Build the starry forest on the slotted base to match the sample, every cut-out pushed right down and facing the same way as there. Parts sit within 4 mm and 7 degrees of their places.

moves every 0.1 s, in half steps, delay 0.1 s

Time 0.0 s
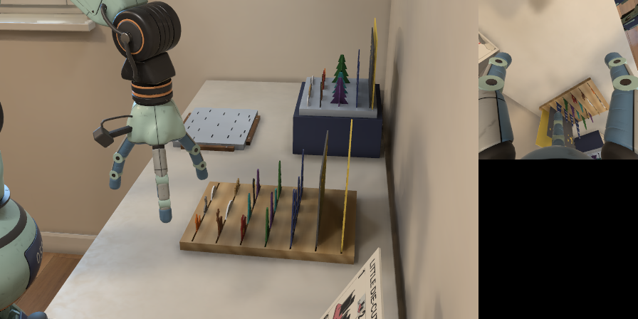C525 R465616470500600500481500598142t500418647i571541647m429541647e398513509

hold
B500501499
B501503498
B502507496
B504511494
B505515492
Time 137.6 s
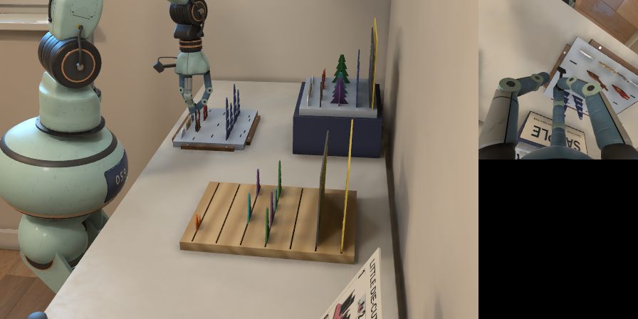C525 R465648649501600491520508598010t500476646i506504645m493505645e427514621

R491538526
R496530507
R500518500
R500506500
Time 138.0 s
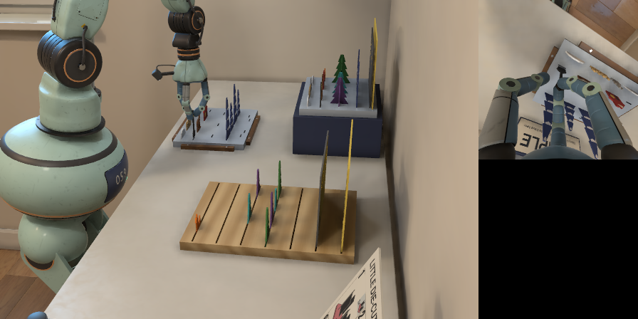C525 R463655654501600492520508598010t500476646i506504645m493505645e433517627

hold
hold
R500502500500502500500
R498504499
R498504499501502498500
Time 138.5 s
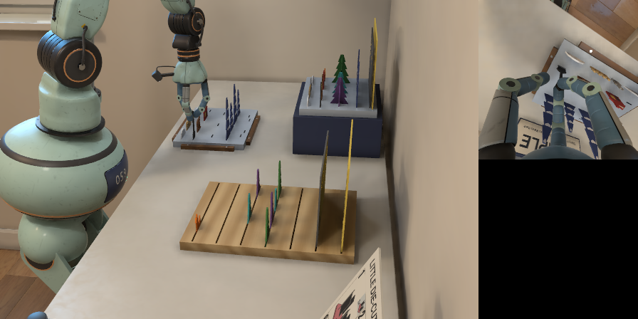C525 R463655654501600492521507598010t500476646i506504645m493505645e433517628

R499506502
R499508502
R500508500
Ri485500492m516499492
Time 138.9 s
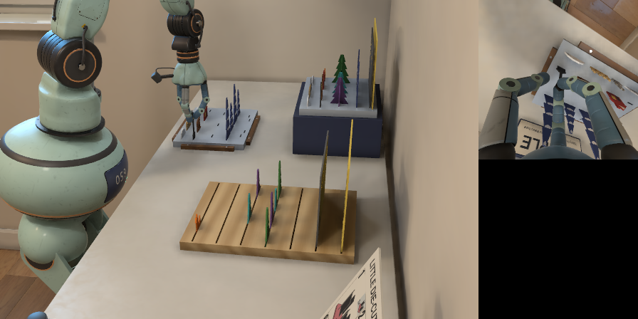C525 R463656654501600493522507597010t500476646i506504644m493505645e434517628

R498508499
R498508499497500500500
hold
hold
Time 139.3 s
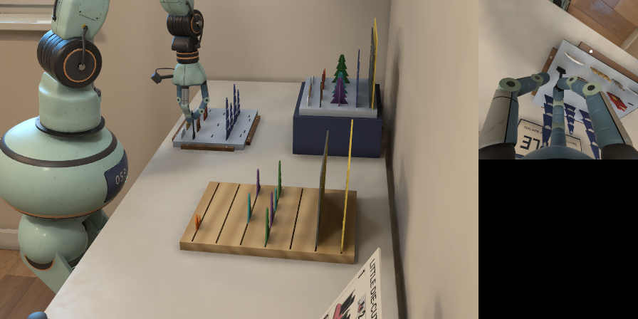C525 R463657654502600492522507597010t500476646i506504644m492505645e434518628

R501498498i487500494m514499493
R501490498
R500492500
hold
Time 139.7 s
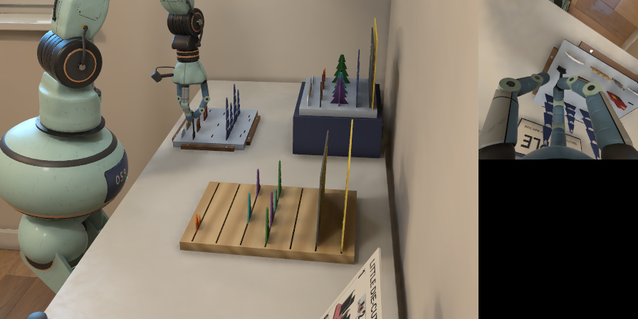C525 R463655654501600492522508597011t500476646i506504644m492505645e433517628

hold
hold
R500504500
R500508497500502500500
R500510497
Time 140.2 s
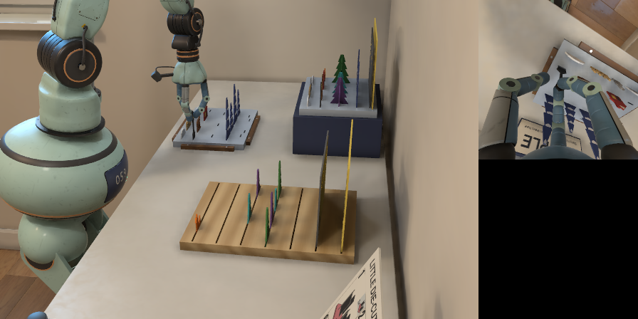C525 R463656654501600492522508597011t500476646i506504644m492505645e433517628

R500512500
hold
hold
hold
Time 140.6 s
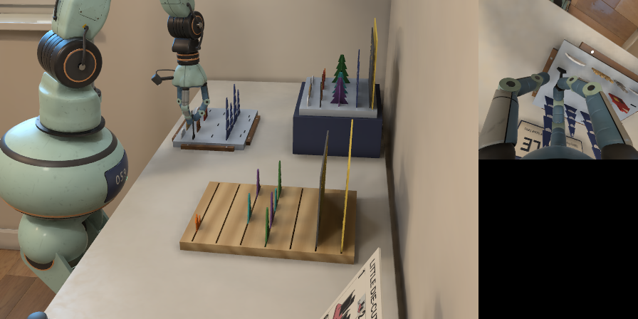C525 R463658654501600492522508597011t500476646i506504644m492505645e435518629

R498506499
R500512500
R500512500
R502510501
R500508500
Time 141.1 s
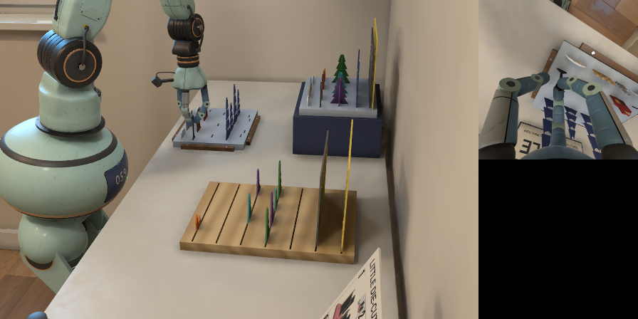C525 R463659654501600492522508597011t500476646i506504644m492505645e436519630

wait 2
R500504500i491498496m510498495
R500502500i496500499m504500499
Rt500499500i501501500m499501500
R500496500t500496500i502502500m497502500
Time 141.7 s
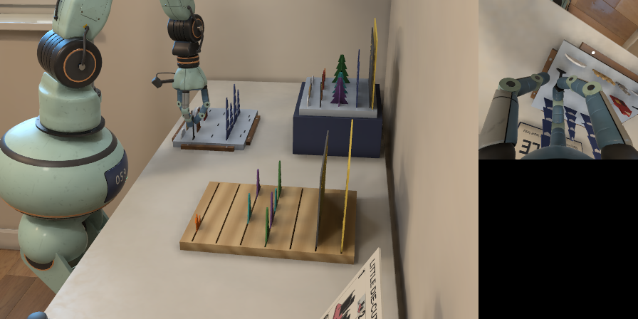C525 R463660654501600492522507597010t500476646i506503644m492504645e436519630

R499480502t500495500i504503500m496503500
R500462500t500499500
R504450490500504500500t500504500i506504500m495504500
R510452477500510500500t500504500i509505501m493504501
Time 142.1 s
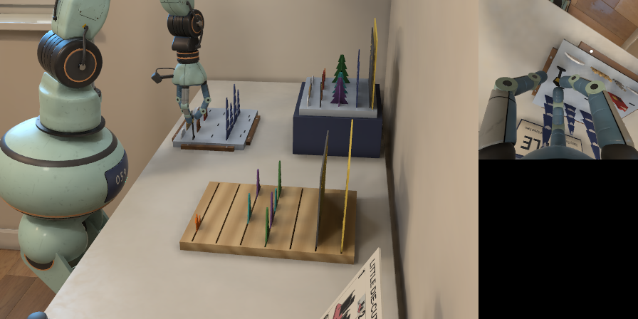C525 R463655654501600492523508597019t500472646i510505644m488507645e433517628

R524464454502522501500i508505502m493504501
R535478432502534501500i506504502
R538492416500544500500
R535502414500552500500m498501500
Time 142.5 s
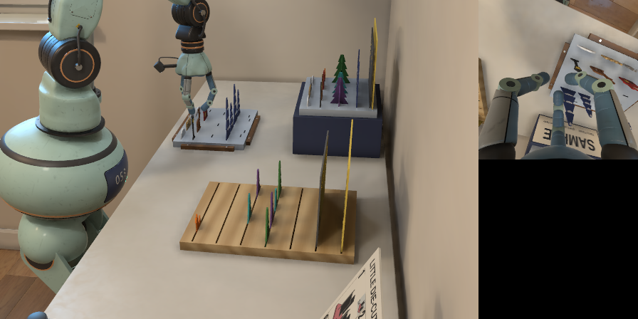C525 R467647644500600493538507592029t500476646i518511646m481511646e427513619

R528506419500558500500i501501500
R523506425498558499500
R520504428498556499500i501500500
R519502429500558497500
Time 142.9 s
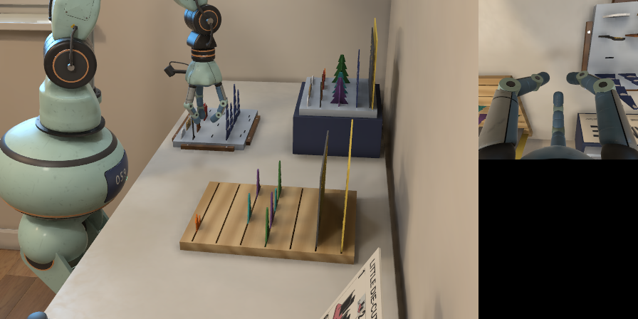C525 R473648626497600495572506569031t500476646i520512646m479512646e429514614

R515502434500558497500
R514502435498556499500
R514504435500558500500
R514504438498556499500
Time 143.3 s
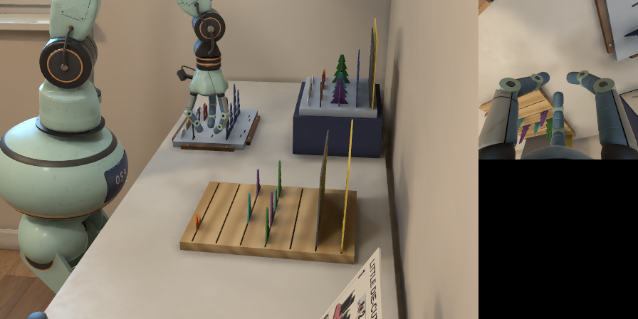C525 R477648611496600497595505532032t500476646i520512646m479512646e430514609

R514502438498558499500
R508502441498556499500
R505504439498556499500
R504504440500556497500
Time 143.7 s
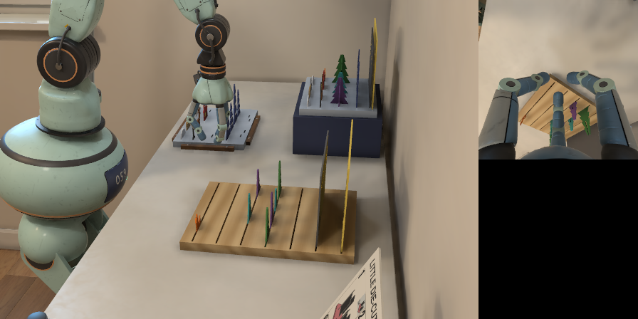C525 R479649597496600499599504488032t500476646i520512646m479512646e433515605

R503502439498558499500
R503500439498556499500
R501500438498556499500
R498502438498558499500
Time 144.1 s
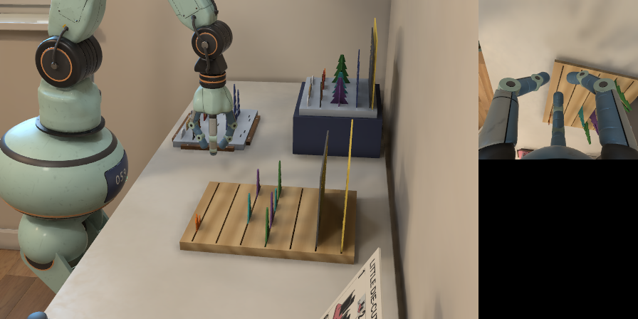C525 R480650584497600501585503448032t500476646i520512646m479512646e434516600

R498504438498556499500
R498504435497556497500
R495504429496556499500
R493502425497558500500
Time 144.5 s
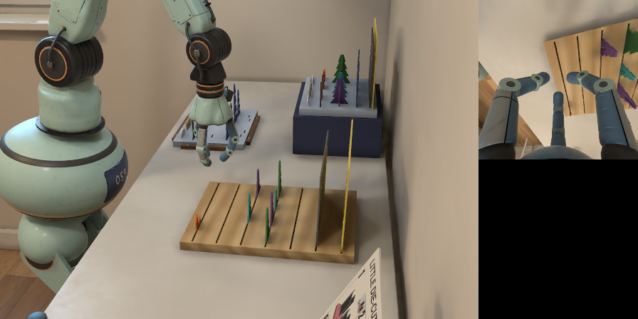C525 R480650570499600502555502416032t500476646i520512646m479512646e435518594

R490502423498556499500
R488504419498556499500
R484508412497554500500
R481512412497548500500
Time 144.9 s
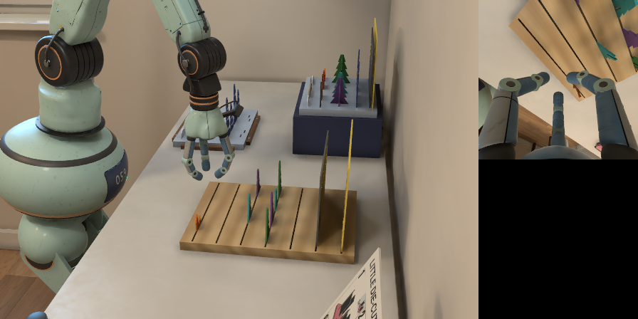C525 R478651553500600501513501401032t500476646i520512646m479512646e437520587

R483518425497536500500
R486526440497526500500
R492530464497514500500
R496528483497506500500
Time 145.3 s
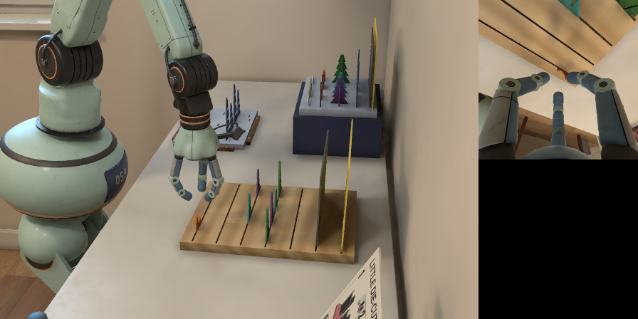C525 R474655536500600501484501401032t500476646i520512646m479512646e439525577

R497516495
hold
hold
hold
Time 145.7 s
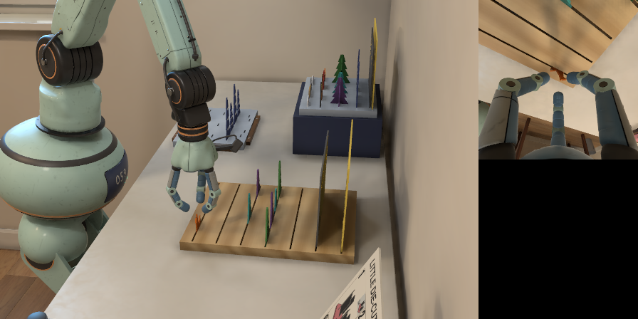C525 R473659534500600500481500402032t500476646i520512646m479512646e440527574

R500512500t500493500i506504500m494503500
R498526499501500498500t500492500i507504500m493504500
R497538497
R496542499i503502500
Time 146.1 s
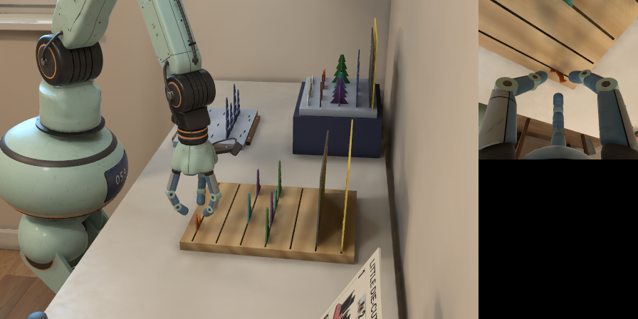C525 R473661534500600500481500402042t500471646i525514646m475514646e441528573

R497536500
R499526502
hold
R500504500
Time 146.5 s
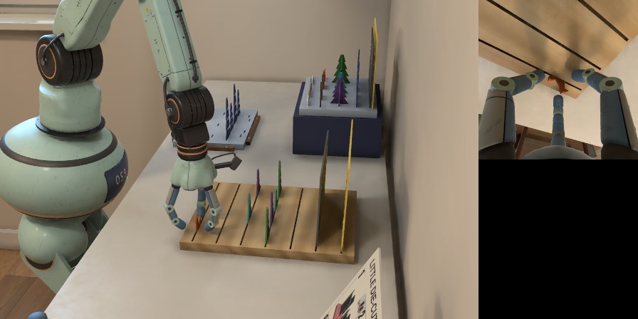C525 R472669533500600500481500402048t500468646i528516646m472516646e444532569

hold
hold
Ri492495500m508495501
Ri493496501m507496501
Ri492496501m508495501
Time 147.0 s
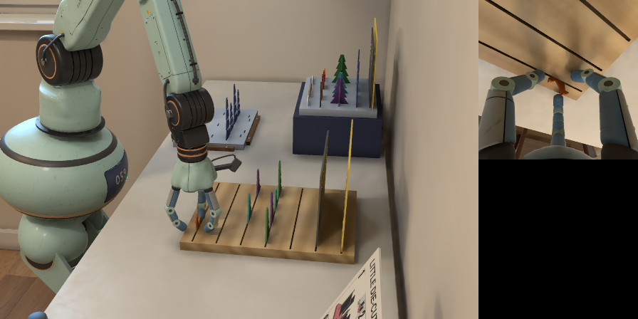C525 R472670533500600500481500402043t500468646i524514647m476514647e445533569

Ri491495499m509494499
Ri490494498m510494498
Ri490494497m511494497
Ri490494496m511494496
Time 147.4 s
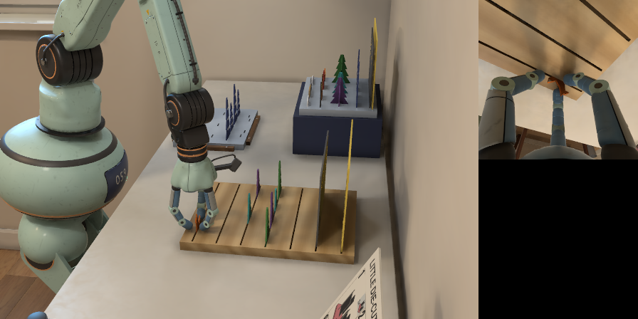C525 R472670533500600500481500402026t500468646i514508646m486508646e445533569

Ri490494496m511494496
Ri491495496m509495496
Ri490496496m511495495
Ri488497496m513496494
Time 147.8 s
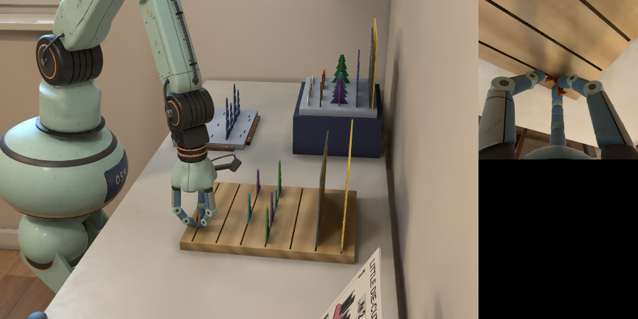C525 R472670533500600500481500402015t500468646i508502644m493502644e445533569

Ri487499495m515498492
Ri484500493m517499490
R500496500i481501490m518500490
R500488500i481502490m519502490
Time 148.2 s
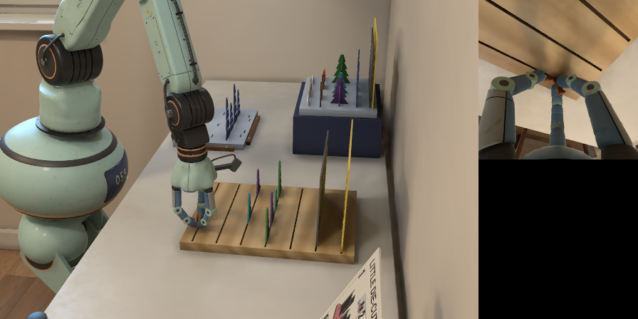C525 R472670533500600500481500402014t500468646i507502645m494501644e445533569

R499480502
R499476502
R500476500
R501480498
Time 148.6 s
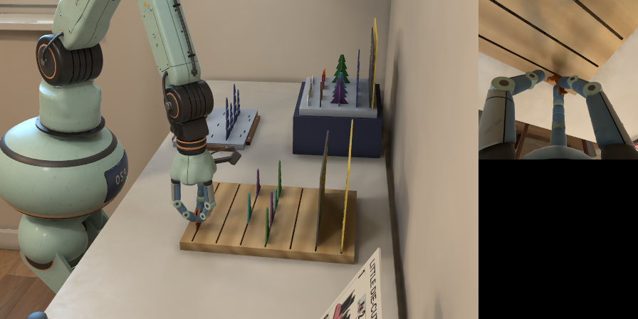C525 R472665533501600500481500402016t500468646i507505645m494504645e443530571

R501488498
hold
hold
hold
R502482507
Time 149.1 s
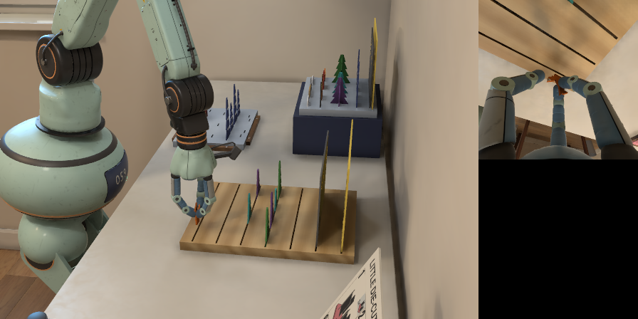C525 R473663533501600500481500402016t500468646i507505645m494504645e442529572

R504464517
R504458541
R508464565
R509476587502498501500
